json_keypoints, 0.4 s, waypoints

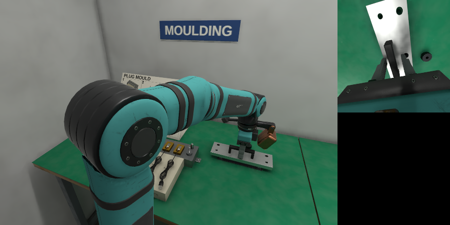R 490 -357 846, 0 0 -100, 94 -33 0, 40. Base. Camera -141 -118 1382, 87 8 -48, 8 -100 -3
{"arm": {"points": [489.5, -356.8, 965.8, 461.5, -347.3, 845.7, 517.9, -366.9, 845.8]}, "base": [0.0, 0.0, 0.000]}

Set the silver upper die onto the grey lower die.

{"arm": {"points": [490.1, -356.2, 970.2, 480.7, -353.0, 850.2, 499.6, -359.8, 850.2]}, "base": [0.1, 0.0, 0.000]}
